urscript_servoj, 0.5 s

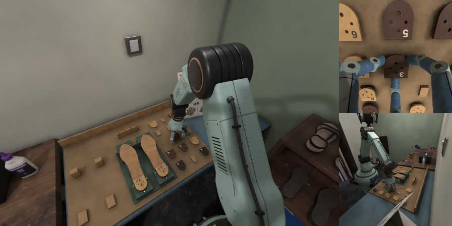R joints 15 30 107 4 36 -79, 451 -126 32, 0 1 -100, 49 87 1, 45, tips 0 -30 146, 27 16 146, -26 15 146. Torso joints 280. Base. Camera 44 167 676, 63 -38 -68, -52 -86 0
servoj([0.2661, 0.5235, 1.8606, 0.0684, 0.6305, -1.3725])
rq_move(173)
set_thumb([0.000, -0.030, 0.146])
set_index([0.027, 0.016, 0.146])
set_middle([-0.026, 0.015, 0.146])
set_torso([0.280])
set_base([0.000, 0.000, 0.0000])

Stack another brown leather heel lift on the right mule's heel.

servoj([0.1769, 0.3070, 2.0161, 0.0454, 0.6885, -1.2640])
rq_move(200)
set_thumb([0.000, -0.020, 0.143])
set_index([0.015, 0.009, 0.142])
set_middle([-0.016, 0.009, 0.141])
set_base([0.000, 0.000, 0.0001])
